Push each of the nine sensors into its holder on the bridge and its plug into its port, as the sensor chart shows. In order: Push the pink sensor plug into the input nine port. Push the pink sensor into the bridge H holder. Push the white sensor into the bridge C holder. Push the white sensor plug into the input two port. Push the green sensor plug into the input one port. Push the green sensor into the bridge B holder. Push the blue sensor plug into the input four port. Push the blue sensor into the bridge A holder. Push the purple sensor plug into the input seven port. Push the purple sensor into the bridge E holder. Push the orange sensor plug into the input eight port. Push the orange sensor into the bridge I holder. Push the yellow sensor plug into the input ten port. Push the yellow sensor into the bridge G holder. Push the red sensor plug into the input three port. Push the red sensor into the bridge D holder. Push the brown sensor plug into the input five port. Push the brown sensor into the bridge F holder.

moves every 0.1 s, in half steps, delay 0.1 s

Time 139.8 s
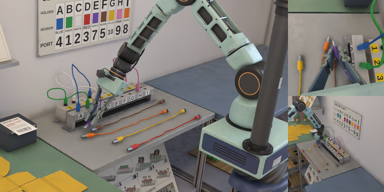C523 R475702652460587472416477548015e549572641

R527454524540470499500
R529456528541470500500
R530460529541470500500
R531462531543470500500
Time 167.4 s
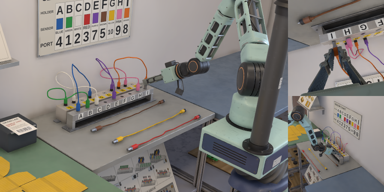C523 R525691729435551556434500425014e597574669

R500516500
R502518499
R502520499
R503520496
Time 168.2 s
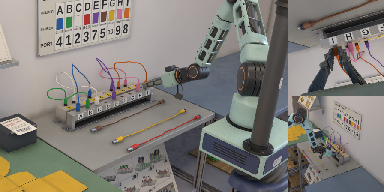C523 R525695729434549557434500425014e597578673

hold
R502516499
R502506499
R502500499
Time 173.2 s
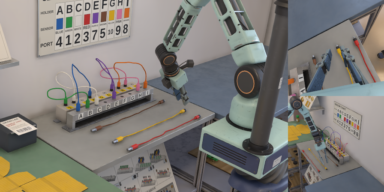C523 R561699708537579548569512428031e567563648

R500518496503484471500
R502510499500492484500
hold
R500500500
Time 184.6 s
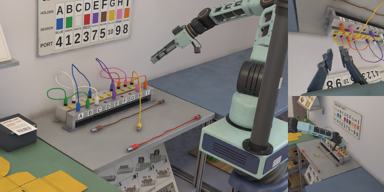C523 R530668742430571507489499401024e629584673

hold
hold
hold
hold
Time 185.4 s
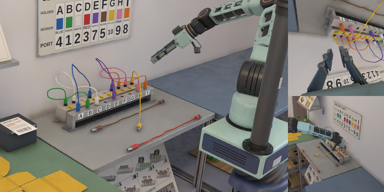C523 R530668742430571507489499401024e629584673

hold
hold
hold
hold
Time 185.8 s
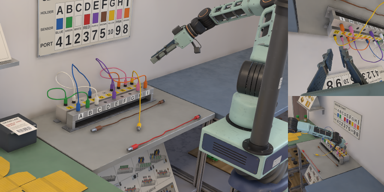C523 R530668742430571507489499401024e629584673

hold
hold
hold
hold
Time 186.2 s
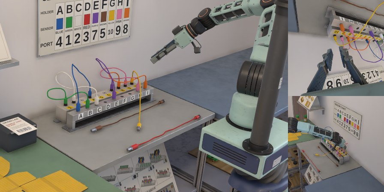C523 R530668742430571507489499401024e629584673

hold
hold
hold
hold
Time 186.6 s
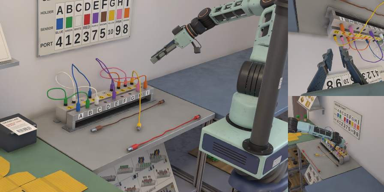C523 R530668742430571507489499401024e629584673

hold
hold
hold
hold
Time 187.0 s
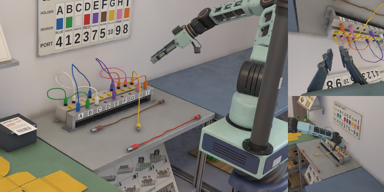C523 R530668742430571507489499401024e629584673

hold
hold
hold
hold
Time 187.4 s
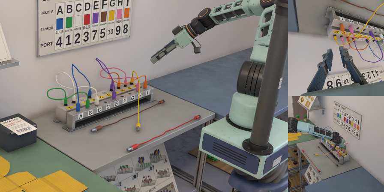C523 R530668742430571507489499401024e629584673

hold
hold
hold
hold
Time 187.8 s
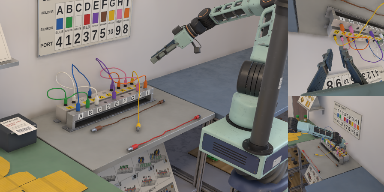C523 R530668742430571507489499401024e629584673

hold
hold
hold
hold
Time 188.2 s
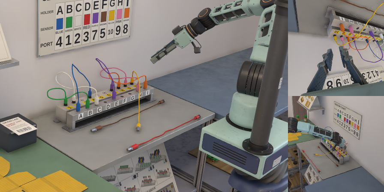C523 R530668742430571507489499401024e629584673

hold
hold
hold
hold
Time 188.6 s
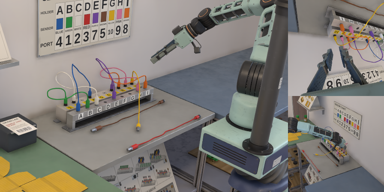C523 R530668742430571507489499401024e629584673

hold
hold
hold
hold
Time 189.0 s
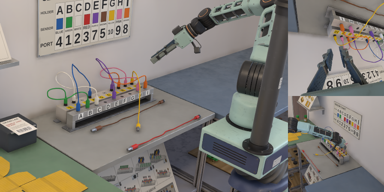C523 R530668742430571507489499401024e629584673

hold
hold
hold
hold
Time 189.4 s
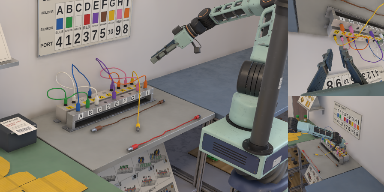C523 R530668742430571507489499401024e629584673

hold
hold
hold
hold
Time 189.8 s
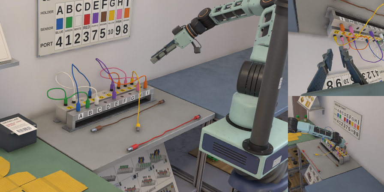C523 R530668742430571507489499401024e629584673

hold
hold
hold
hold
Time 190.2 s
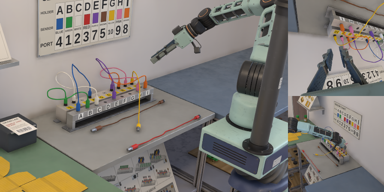C523 R530668742430571507489499401024e629584673

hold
R508494482490510490507
R518490461479520482500
R511494440472524477500
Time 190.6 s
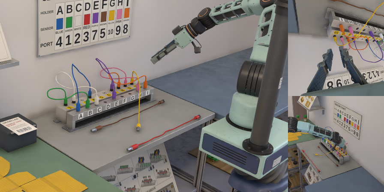C523 R532667740434574507484495401028e626577669

R503508430467526472500
R494514426468528470500
R489516424468528470500
R488520427469528471500
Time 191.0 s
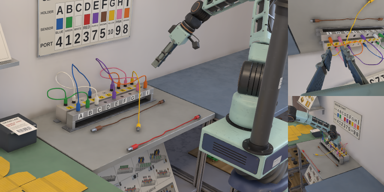C523 R532669724451587500461478410031e611565662

R487524430467530472500
R484524429466530471500
R481526431466528471500
R480530434469528471500
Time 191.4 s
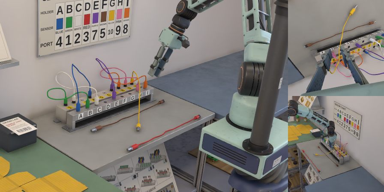C523 R529674709469594486437469429031e597563660

R482532433467528472500
R480532434467528472500
R479534436467528472500
R478538439467528472500
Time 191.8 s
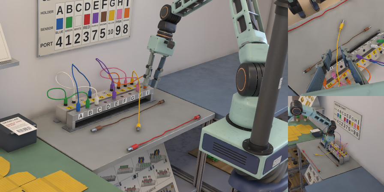C523 R525681694484593468417470453031e585569663

R480540438467530472523
R480544438469530471500
R480546442469528471500
R481550449467528472500
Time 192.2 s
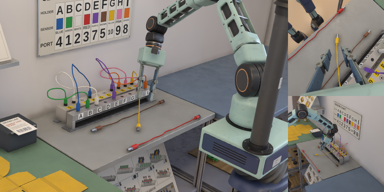C523 R521688682493587451405479476041e577577666

R484552458468528474500
R490546473472524478500
R492536486480520484500
R498518496491510491500
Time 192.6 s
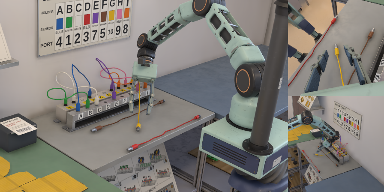C523 R517700673498572431400497501054e568595674

R499506498496502497500
R500500500
hold
hold
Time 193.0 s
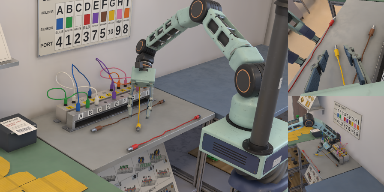C523 R517702672498570429400500504054e567597674

hold
R501514493500502500470
R502528487503502501500
R502534487
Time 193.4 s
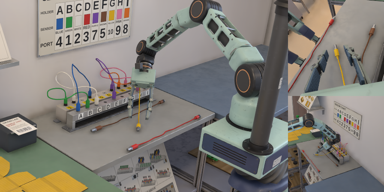C523 R517704672497570429400500504050e567597674

R502528492e507512508
R503524496500502500500e505514509
R502518499
R500514500
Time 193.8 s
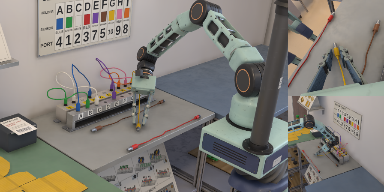C523 R518709670496571429400500505024e568599676

R498508501
R500504500
R500502500
R500502500500500500476
hold
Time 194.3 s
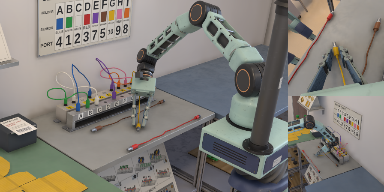C523 R518711670496571430400500505024e567601676

hold
hold
hold
hold
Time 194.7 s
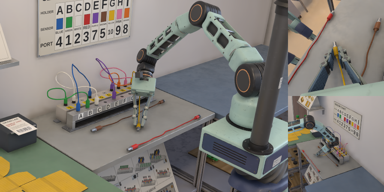C523 R518711670496571429400500505014e567601676

hold
hold
R500484504515494506500
R499466510529486512500
R500450513538482516500
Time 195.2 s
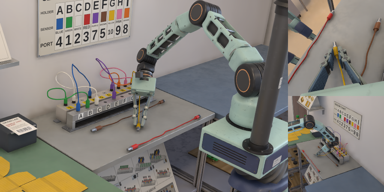C523 R518709671496575434400497502014e568593673

R501446518541480517500
R501444522541480517500
R500446525540480515500
R502448529541480517500
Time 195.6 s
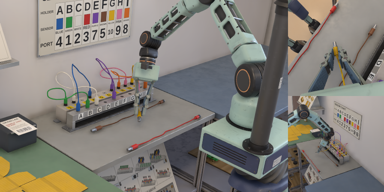C523 R518699674494590456402487487014e572576664

R500452530541480517500
R500454534541480517500
R502458538540480515500
R502462542541480517500
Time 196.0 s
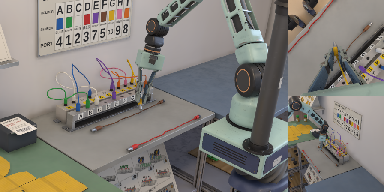C523 R518687682485598488408482465014e580558648

R499466544542482518500
R496470548541482517500
R495476550543480516500
R493486554543480516500
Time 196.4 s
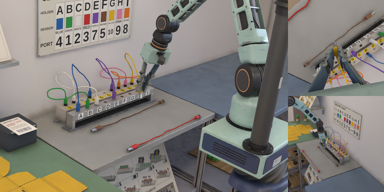C523 R518681691473596512416483448014e584552641

R488492554542480518500
R484502554542480518500
R480512552541482517500
R475522546535484515500
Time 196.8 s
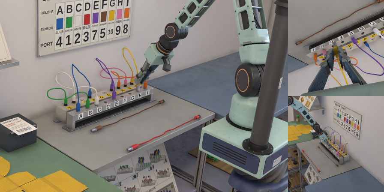C523 R515679704456581538429494430014e584553642

R474526541526488511500
R480524531516494505500
R484518517
R490510507
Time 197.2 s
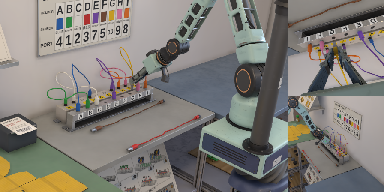C523 R510684711448571547434501425014e579558647

R497504504500500500500
hold
hold
hold
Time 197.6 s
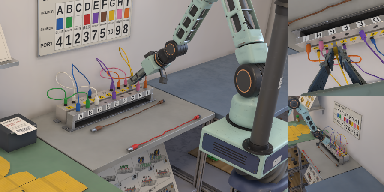C523 R509685712447571547434501425014e577559648

R501512497501500502500
R503522496
R503520496
R502514499
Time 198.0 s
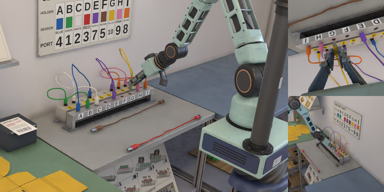C523 R509688712447570548434501425014e576561650

R500512500
R498512501
R500512500
R501516497
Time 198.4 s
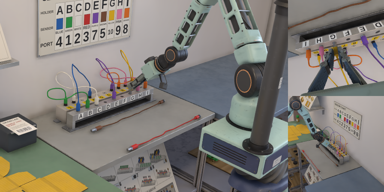C523 R509690712447570548434501425014e575563652

R501518497
R501520497497500499500
R501520497
R501524497
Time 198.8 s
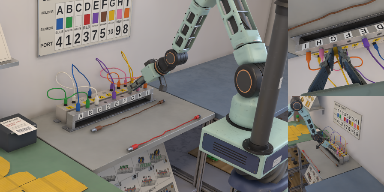C523 R509692712446569548434501425014e574564653

R501528497
R501532497
hold
hold
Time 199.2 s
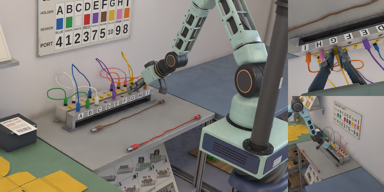C523 R509694712445568549434501425014e573565654

R503516496
R501506497
R501500497
R501496497
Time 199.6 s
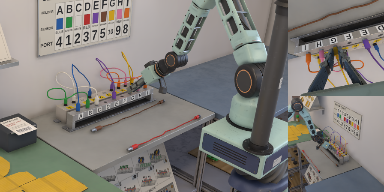C523 R509694712446569548434501425014e573565653

hold
hold
hold
R500498500
hold
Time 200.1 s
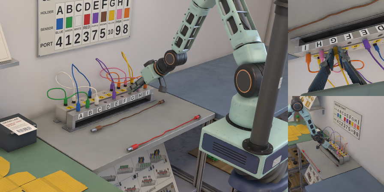C523 R509694712447570547434501425014e574564653

hold
hold
R500500500
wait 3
R500500500500500500511
hold
hold
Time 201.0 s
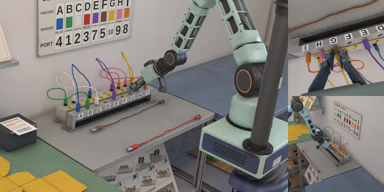C523 R509694712447570547434501425015e574565653

hold
R502498499
R507490492
R517480484
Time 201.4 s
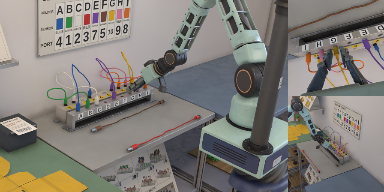C523 R509693712447570547434501425025e574564653

R526466477
R529460473
R527462474
R523470479
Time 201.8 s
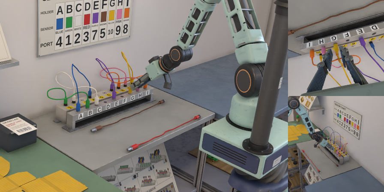C523 R514687707447570548434501425025e578558648

R513484491
R504496498
hold
hold
